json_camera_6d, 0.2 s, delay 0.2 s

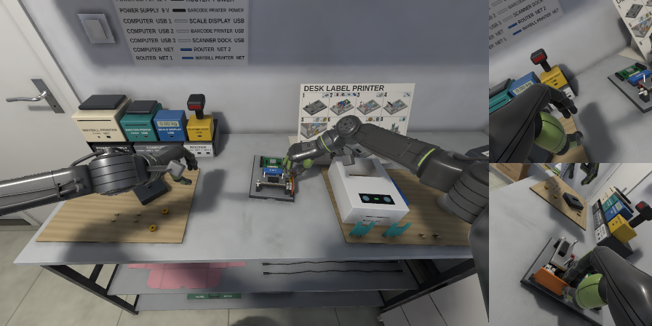R 163 38 680, -13 71 70, -98 -18 -1, 0, tips 14 39 124, 23 52 125, 5 52 125, -10 43 56, -22 42 51. L -152 30 560, 26 52 81, -8 85 -52, 30, tips 15 -24 125, 24 -69 126, 7 -69 126, -10 -40 66, -22 -39 59. Base. Head 0 44. Camera 1380, 0 -72 -69
{"right": {"position": [0.163, 0.038, 0.680], "rotation": [-0.118, 0.686, -0.718, -0.984, -0.177, -0.007], "gripper": 0.000, "thumb": [0.014, 0.039, 0.124], "index": [0.023, 0.052, 0.125], "middle": [0.005, 0.052, 0.125], "ring": [-0.010, 0.043, 0.056], "little": [-0.022, 0.042, 0.051]}, "left": {"position": [-0.152, 0.030, 0.560], "rotation": [0.962, -0.068, -0.264, -0.082, 0.852, -0.517], "gripper": 0.030, "thumb": [0.015, -0.024, 0.125], "index": [0.024, -0.069, 0.126], "middle": [0.007, -0.069, 0.126], "ring": [-0.010, -0.040, 0.066], "little": [-0.022, -0.039, 0.059]}, "base": [0.000, 0.000, 0.000], "head": [0.001, 0.760]}

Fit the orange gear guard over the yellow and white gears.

{"right": {"position": [0.163, 0.040, 0.682], "rotation": [-0.119, 0.687, -0.717, -0.984, -0.178, -0.007], "gripper": 0.000, "thumb": [0.017, 0.057, 0.117], "index": [0.020, 0.041, 0.120], "middle": [0.005, 0.044, 0.121], "ring": [-0.010, 0.042, 0.056], "little": [-0.022, 0.042, 0.051]}, "left": {"position": [-0.153, 0.030, 0.560], "rotation": [0.962, -0.068, -0.265, -0.082, 0.852, -0.517], "gripper": 0.030, "thumb": [0.015, -0.024, 0.124], "index": [0.024, -0.069, 0.126], "middle": [0.007, -0.069, 0.126], "ring": [-0.010, -0.040, 0.066], "little": [-0.021, -0.039, 0.059]}, "base": [0.000, 0.000, 0.000], "head": [0.003, 0.759]}
